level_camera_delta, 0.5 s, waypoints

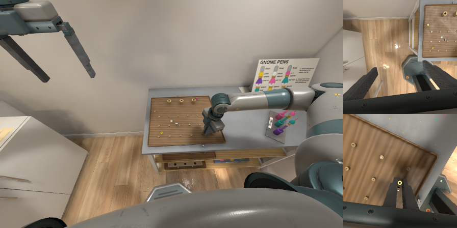R 210 616 337, 0 100 0, 32 0 -95, 13. L -327 209 321, 0 100 0, 98 0 18, 128. Base. Camera 1458, 0 79 62, 100 0 0

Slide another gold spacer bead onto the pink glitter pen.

R500481499500500500497 L500500500 B500500500
